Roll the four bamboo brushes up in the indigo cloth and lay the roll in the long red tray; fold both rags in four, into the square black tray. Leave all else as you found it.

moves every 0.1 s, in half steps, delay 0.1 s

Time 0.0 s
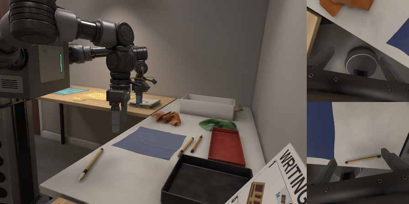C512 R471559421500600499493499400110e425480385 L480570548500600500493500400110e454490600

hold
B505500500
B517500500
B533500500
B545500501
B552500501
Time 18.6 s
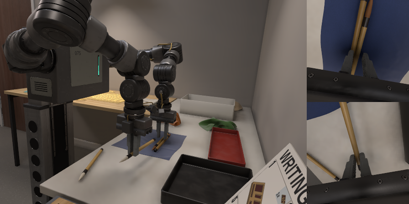C512 R485580411501600500587499450011e448480372 L512588475501600500407501538025e523492529

R501502514500494500500 L511476509
R505504522500494500500 L517474518
R509506531500494500500 L525476524
R514506543500492500500e530498535 L536478533
R517504553500492500500 L543482540500498500504
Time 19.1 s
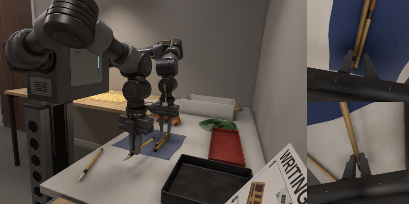C512 R487581418500600500590500456011e453481377 L517582480501600500407501538025e524488536

R522504565500492500500 L546488544e506484544
R525506576500494500500 L549492546500500500504
R529508580501494498500 L552492545
R529508580501494498500 L552494545
R530504581500496500500 L550494544
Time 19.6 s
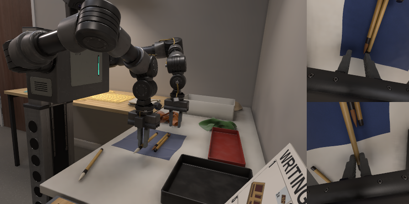C512 R494583437501600500592499461011e465483392 L530580491501600500407501537031e526485548

R530504581500496500500 L549496543501500498503
R530506579e533504573 L546496540
R528508573 L539494535
R527508563 L529494529
R525510555 L522496522
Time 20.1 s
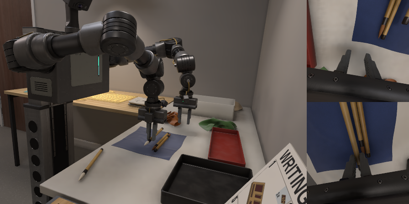C512 R501584457500600499593499463011e473485411 L541579501501600500407501537034e526485556

R522512546 L512498512
R514514534 L503500502502500501504
R508514519
R501514505 L498500499500500500500
R500514500 L498500499500500500497
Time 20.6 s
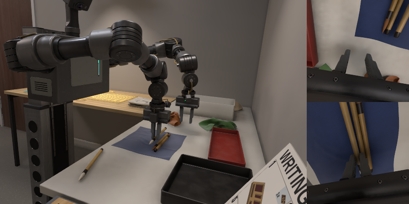C512 R505588464501600500593499463011e476489419 L543578503501600500407500537038e526485557

R500512500
R500510500 L500500500
R500508500
hold
L500498500
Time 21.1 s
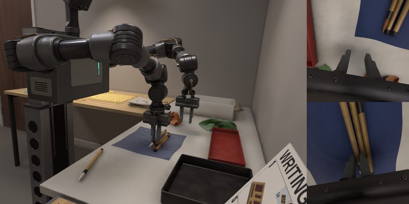C512 R505590464501600500593499463011e476491419 L543578503501600501407500537035e526485557

hold
hold
R498500499
hold
hold
R500500500500500500514
R500500500500500500511
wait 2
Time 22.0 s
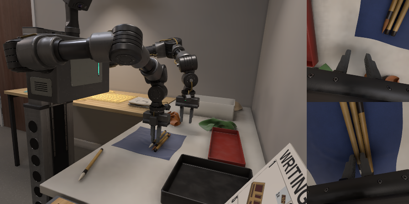C512 R505591464501600500593499463022e476491419 L543578503501600501407500537035e526485557

hold
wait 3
R498492499500498500500
R498484496500496500505
R492476490500496500500
R484474483500494500503
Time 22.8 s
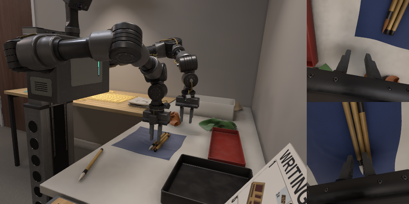C512 R504588463501600500594499465025e475489417 L543578503501600501407500537035e526485557

R473474475500492500500
R464474467500492500500e483468462
R455480459500492500500
R447486452500492500500
R441494446499492502500
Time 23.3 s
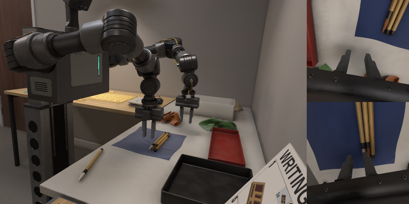C512 R494582454501600500596499472025e471482406 L543578503501600501407500537035e526485557

R437500441499490502503
R431504437500490500500
R427504435500490500504e462494431
R425504434499490502500e460492431
R427504435501492503505e456496434
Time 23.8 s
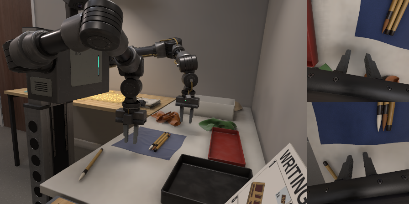C512 R476583437501600500598499481029e461481388 L543578503501600501407500537035e526485557

R429504436499492502500
R428506438500492500500
R431508440500492500500
R438510444499492502503
R446514451499494502500
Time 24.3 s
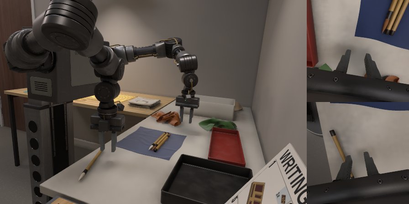C512 R458584421501600500599499488033e448483371 L543578503501600501407500537035e526485557

R451516457500494500500
R460518466
R467518473499496502500e473516475
R482514484e487508487 Le498494499
R494510494e498506496
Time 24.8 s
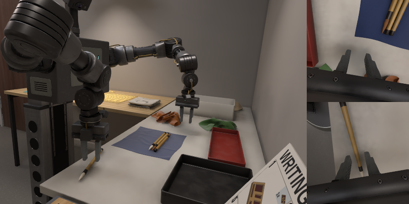C512 R448589413501600500600499492033e440487362 L543578503501600501407500537035e526484557

Re503506502
hold
R500500500
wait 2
R500504500 L500500500
R500508500
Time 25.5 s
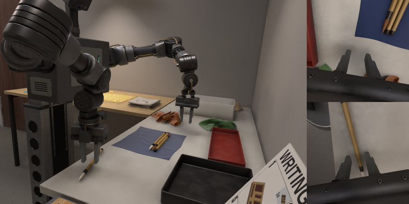C512 R448590413501600500600499492033e440488362 L543578503501600501407500537035e526484556

R499512497
R499514497
R499514497
R498512499
hold
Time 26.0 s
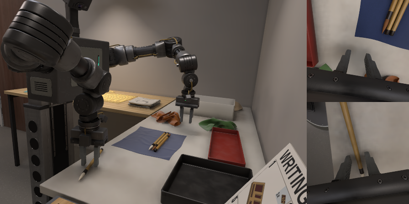C512 R448593412500600500600499492033e440492362 L543578503501600501407500537035e526484556

hold
hold
R500500500500500500467
hold
hold
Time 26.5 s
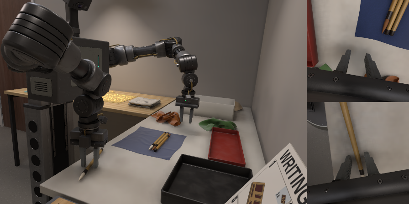C512 R448593412500600500600499492017e440492362 L543578503501600501407500537035e526484556

hold
hold
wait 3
R500490500500502500500
R500478500500504500500
R504470505500506500500
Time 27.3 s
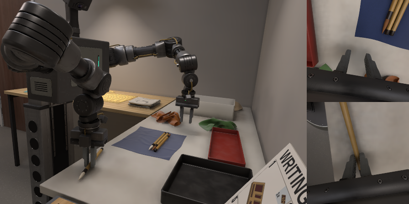C512 R448591412501600500600499490011e439490362 L543578503501600501407500537035e526484556

R511466509500506500500
R523466516500508500500e513460517
R535468523500508500500e523462528
R547476535500508500500e536470538
R556482543500508500500
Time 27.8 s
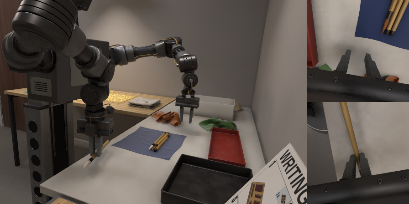C512 R455583417501600500599499483011e444481368 L543578503501600501407500537035e526484556

R563490550500508500500
R568496553501510498500
R574500556501510498500
R577500558500510500500
R579498562500510500500e551498570
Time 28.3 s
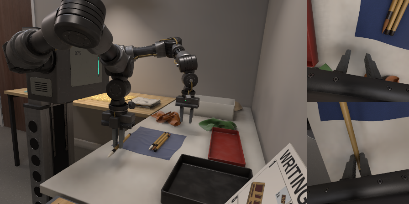C512 R474582431500600499597500475011e458481383 L543578503501600501407500537035e526484556

R578498564501510498500e545496569
R578498564501508498500
R577498563501508498500
R574500563500508500500
R569502563500508500500
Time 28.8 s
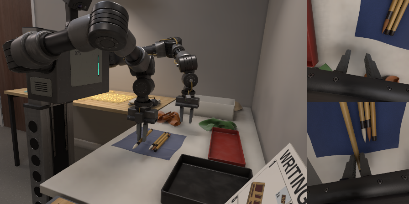C512 R494582448500600500594500467011e469482401 L543578503501600501407500537035e526484556

R566502561499506497500
R559502557499506497500
R549504551
R537506543501502498500e515510556
R527508537501502498500e511508544
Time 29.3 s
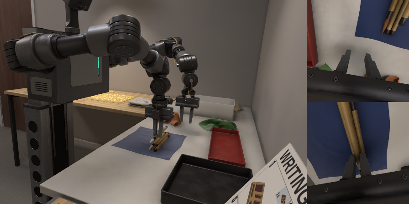C512 R509583463500600499593499463011e475485419 L543578503501600501407500537035e526484556

R516512528e508510533
R507516516
R502516504
R501516498
R499516497
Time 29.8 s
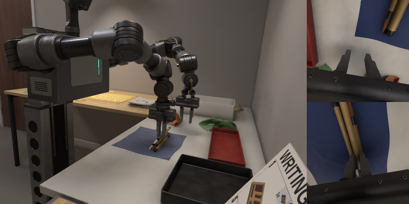C512 R511587466501600500593499462011e476488424 L543578503501600501407500537035e526484556

R500514500
R500510500
hold
hold
hold
R501504498
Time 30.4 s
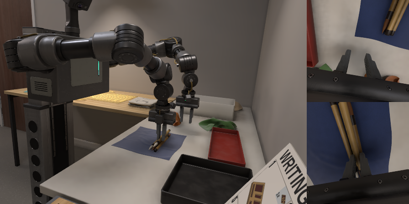C512 R511589466501600500593499462011e477490424 L543578503501600501407500537035e526484556

R503508499
R502508501
R500504500
R500502500
hold
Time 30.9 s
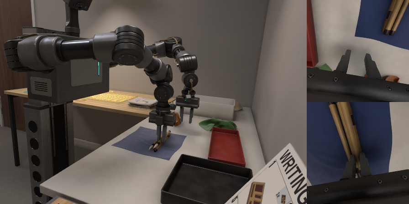C512 R511591466501600500593499462011e477491424 L543578503501600501407500537035e526484556

R500500500
R500500500500500500515
R500500500500500500511
hold
hold
hold
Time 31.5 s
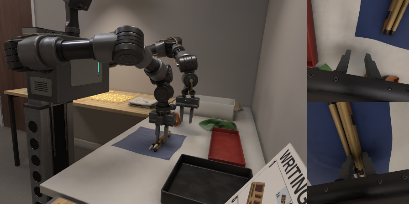C512 R511591466501600500593499462022e477491424 L543578503501600501407500537035e526484556

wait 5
R498490499 L497502493
R499482497500500500505 L496506488500500500503
R501476494 L493510484
R503476490 L491512483
R506480483 L490512482
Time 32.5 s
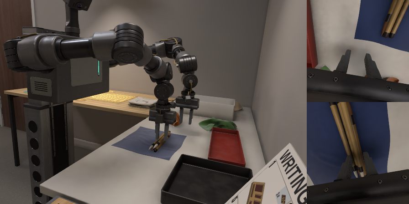C512 R511587465501600500593499462027e476488423 L542580500500600501407500537038e526485553

R506486475 L491512480498500499495
R507492465 L490514478
R508496460 L487514476500502500494
R510500457 L487514476500502500505
R510502452 L488514477
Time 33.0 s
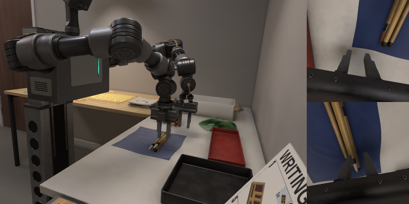C512 R513584457501600500593499462027e475487416 L539584495501600500408501538032e526488548

R512504453 L489514479
R513506454500500500505 L489514479
R510512460e497502486 L490514482
R508516463500500500503 L493512484500500500503
R506518471500500500500 L494510487
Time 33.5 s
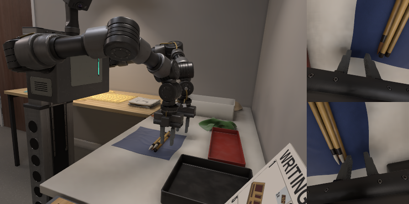C512 R516586446501600500593499462032e473487411 L536587490501600500408501538035e526491544

R503520479 L495510490500500500495
R503518488 L496510495
R500512496 L498506499
R500506500
L500500500
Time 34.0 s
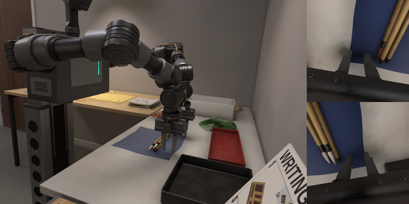C512 R517591442501600500593499462030e473490409 L536589488501600500408501538030e526493542

hold
hold
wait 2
R500502500500500500503 L500504500500500500503
R498506499500500500496 L502508501500500500496
R498510499 L503512499
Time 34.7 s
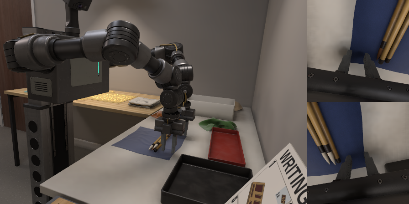C512 R517591442501600500593499462033e474491409 L536590488501600500408501538033e526493542

R500510500500500500492 L503512499500500500492
R500508500 L503510499
R501506498 L501508498
R501506498 L501508498
R500506500 L500508500
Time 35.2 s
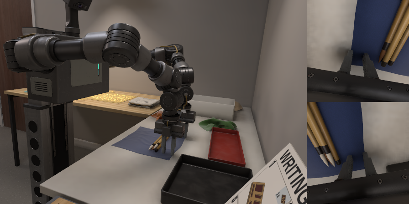C512 R517593442501600500593499462025e474492410 L536593488501600500408500538025e526495541

R498504499
L500504500
R500502500
hold
hold
R500502500500500500497 L499504502500500500497
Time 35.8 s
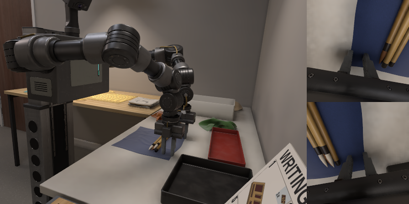C512 R517594441501600500593499462025e474493410 L537593488501600500408501538025e526496541

R497502501500500500504 L496504502500500500494
R496502502
R496502502500500500490 L496504502500500500497
R495502501 L496504502
R495502501500500500497 L496504502500500500497
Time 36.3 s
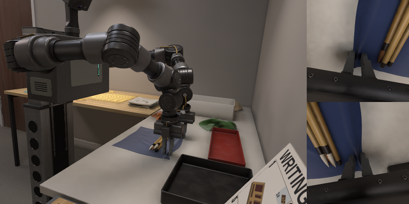C512 R516594442501600500593499462015e474493409 L536593488501600500408501538016e526496542

L496504502
R497502501499500502497 L495504504502500501497
R496502502 L493504503
R496502502500500500497 L495504501500500500497
R495502501 L496504502e500498500
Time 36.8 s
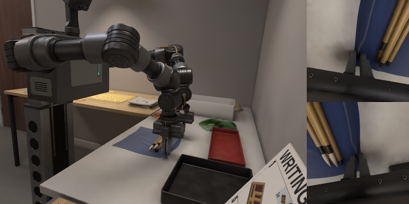C512 R516594442501600499593499462002e474492409 L535593488501600500408501538005e526496542

R495502501500500500504 L496504502500500500497e500498500
L496504502e500500500
R497502501 L495504504502500501505
hold
hold
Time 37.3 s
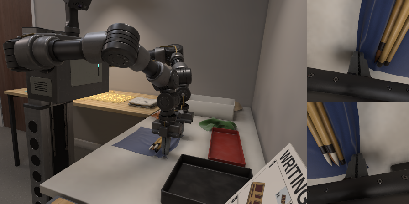C512 R515594443501600499593499462002e474492409 L534593489501600500408501538003e526495542

R500504500502500501495 L499504502500500500495
hold
hold
hold
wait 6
R498498499498500496500 L499500502499500497500
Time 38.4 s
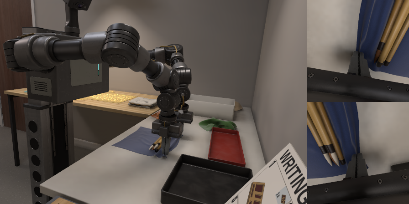C512 R515594443501600500593499462002e473492408 L534593489501600500408501538002e526495542

R497494501497500493500 L498494503499500495500
R497490501497500493500 L498490503495500492500
R496486502496500491500 L496486502496500491500
R496484502496500488500 L493484503495500490500
R495482501496500488500 L492484502496500488500
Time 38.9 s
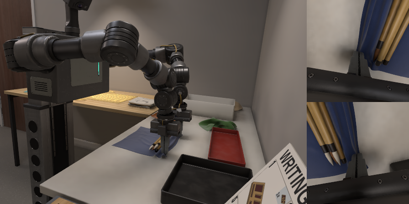C512 R514592443507600497592492463002e472490407 L533591489507600497408508538002e527493545

R492484502496500488500 L491484504494500487500
R491484504494500487500 L491484504494500487500
R490484505494500487500 L488484504494500487500
R490482505494500487500 L485484505497500486500
R488484504494500487500 L484484507495500485500
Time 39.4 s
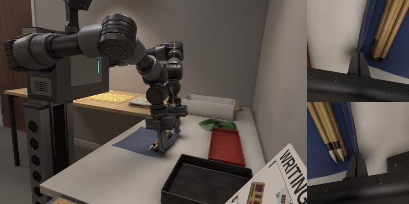C512 R512587444519598492591480463002e471485406 L531587490519598492410521537002e527490549

R485486505492500486500 L482486506495500485500
R484490507493500484500e499482513 L481490508495500485500e499488497
R484492507495500485500 L481494508494500487500e497490493
R482496506496500488500 L483498509494500487500
R481500508494500487500 L484500507494500487500
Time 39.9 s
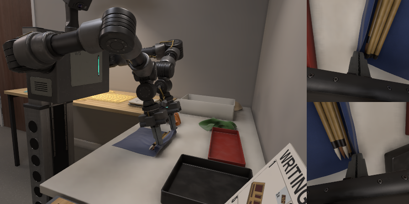C512 R508584445532594487587466465002e471482408 L526584492532594487413534536002e526487548

R482502506493500489500 L484504507496500488500
R484504507495500490500 L484504507497500489500
R485504505496500491500 L484506507497500489500
R485506505496500491500 L485506505496500491500
R487506506498500492500 L486506503497500493500
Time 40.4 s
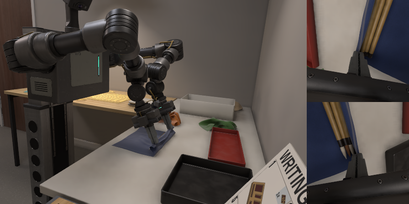C512 R504585447541590483583456466002e473482414 L522585494541590483417544534002e526489544

R490506505499500495500 L491504504499500495500
R493504503
L497502501498500499500
hold
hold
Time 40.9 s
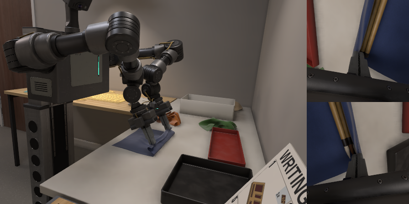C512 R502586448544588482582453467002e474483416 L520586494544588482419548534002e526490542

hold
R496500500 L497500501
R493502500 L495502501
R491504504 L491506504
R491506504 L491506504
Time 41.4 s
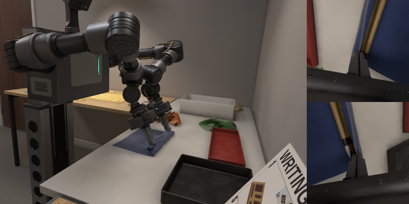C512 R501586448544588482582453467002e474484416 L520586494544588482419548533002e526490542

R490506505 L490506505
R490508505 L490506505
R491508504 L491506504
R492506502498500499500 L493504503
hold
